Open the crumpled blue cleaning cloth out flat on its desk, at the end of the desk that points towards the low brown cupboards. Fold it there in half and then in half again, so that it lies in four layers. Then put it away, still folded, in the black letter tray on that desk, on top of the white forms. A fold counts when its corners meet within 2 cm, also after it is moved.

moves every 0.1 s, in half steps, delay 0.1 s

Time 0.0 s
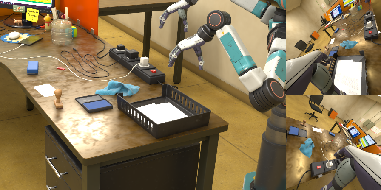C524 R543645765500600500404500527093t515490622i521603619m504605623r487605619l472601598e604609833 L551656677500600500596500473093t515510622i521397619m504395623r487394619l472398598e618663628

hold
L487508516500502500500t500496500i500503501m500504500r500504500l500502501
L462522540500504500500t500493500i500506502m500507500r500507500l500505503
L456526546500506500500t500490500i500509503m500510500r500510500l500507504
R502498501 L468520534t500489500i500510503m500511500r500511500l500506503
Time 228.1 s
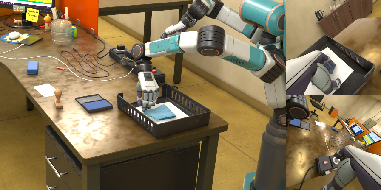C524 R543670765500600500404500527093t515490622i521603619m504605623r487605619l472601598e595636836 L511705688489599498461497592032t514477622i521422623m503437624r487441620l471437608e572630673

L500482500
L502488501m500501500
L501494503
hold
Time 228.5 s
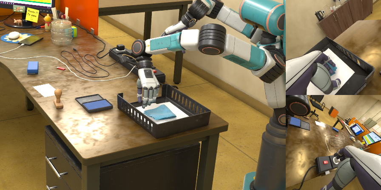C524 R543670765500600500404500527093t515490622i521603619m504605623r487605619l472601598e595636836 L511703688489599498461498592031t514477622i521422623m504439623r487441620l471437608e572628673

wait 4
L501500498
hold
hold
hold
L507486490498508499500t501495500i500503500m500496500r500495500l501497500
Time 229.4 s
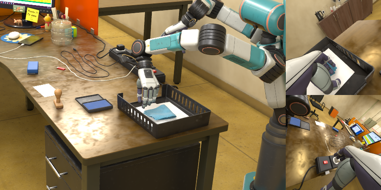C524 R543670765500600500404500527093t515490622i521603619m504605623r487605619l472601598e595636836 L511703688489599498461498592031t514477622i521422623m504439623r487441620l471437608e572629673

L515474481499516497500t501494500i500507500
R503498499 L519480479499526497500t501494500i500510500
L517494480498532496500t500495500i500511500
L515500484497536493500t500496499i500499500m500501499
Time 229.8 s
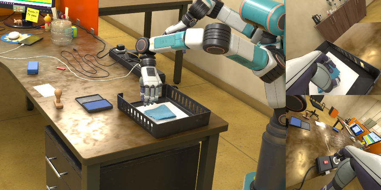C524 R544670765500600500404500527093t515490622i521603619m504605623r487605619l472601598e595636836 L514699684490600499475499597024t515471622i521430623m504436623r487436620l472434608e578626667

L515498484497536493500t501491498i500500499m501503499
L516498482497536493500t500499500i500501500m501500500
L519500479499536494500t500499500i500502500
L520500480498536496500t500496499i500504500m500501500
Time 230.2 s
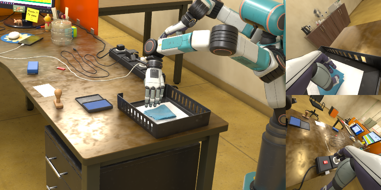C524 R543670765500600500404500527093t515490622i521603619m504605623r487605619l472601598e595636836 L517699681495600498499502600016t516465621i521432622m504437622r487436620l472434608e582625661

L521500478498534496500t500502501i500499500m500499500
L519498479499534494500i500502500
L517498480497536493500i500503500
L516500482496536495500
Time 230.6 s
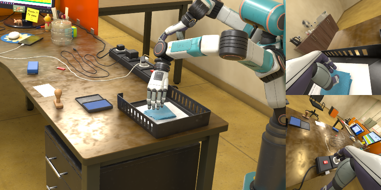C524 R543670765500600500404500527093t515490622i521603619m504605623r487605619l472601598e595636836 L522699676498600498529502596017t515467622i521434623m504436623r487436620l472434608e591628650

L518500483498536496500i500501500
L519500481499534494500
L517500480499534494500
L517498480496536495500
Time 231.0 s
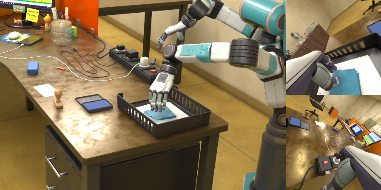C524 R543670765500600500404500527093t515490622i521603619m504605623r487605619l472601598e595636836 L525700671501600496554502584018t515468622i521436623m504436623r487436620l472434608e600633640

L520498480496536495500e544550454
L519498481499536494500e541568455
R500500500 L516502482499534494500e538576460
R500500500 L515502481498528496500
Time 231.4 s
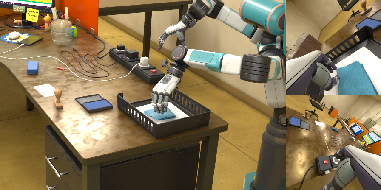C524 R544670765500600500404500527093t515490622i521603619m504605623r487605619l472601598e596636836 L529699668503600494573502568018t515468622i521436623m504436623r487436620l472434608e607643632

R500498500 L511498486498524496500e518602476
L510498488498522496500
L509502494499514497500e490640505
L506502499498506499500
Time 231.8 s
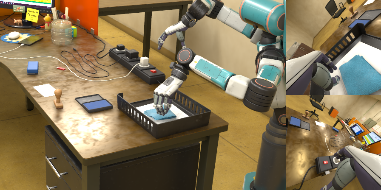C524 R543670765500600500404500527093t515490622i521603619m504605623r487605619l472601598e595636836 L531699664505600492585500553018t515468622i521436623m504436623r487436620l472434608e611668627

L503498499
hold
L500500500
hold
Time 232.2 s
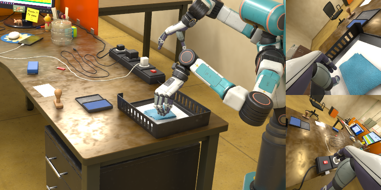C524 R543670765500600500404500527093t515490622i521603619m504605623r487605619l472601598e595636836 L532700664505599491586500550018t515468622i521436623m504436623r487436620l472434608e610676628

hold
L502504501498496499500e491526506
L498510511496490500500e465556525
L493514522494488498500e455544528
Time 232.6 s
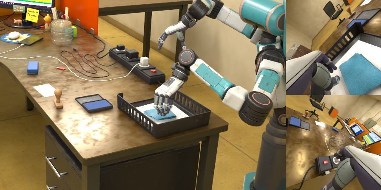C524 R543670765500600500404500527093t515490622i521603619m504605623r487605619l472601598e595636836 L532700664505599490586500551018t515468622i521436623m504436623r487436620l472434608e610678628

L494514520494492498500e470512517
L499512509496496500500e491496503
L501512503e501490498
R503498499 L500508500e506490494
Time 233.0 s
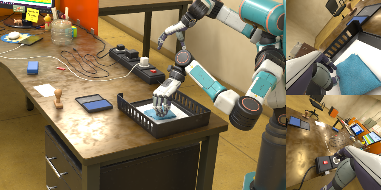C524 R543670765500600500404500527093t515490622i521603619m504605623r487605619l472601598e595636836 L531703667507599487582502557018t515468622i521436623m504436623r487436620l472434608e603683632

L500504500e506492494
L499502502
L500498504500502500500
L500498504500504500500e502490497
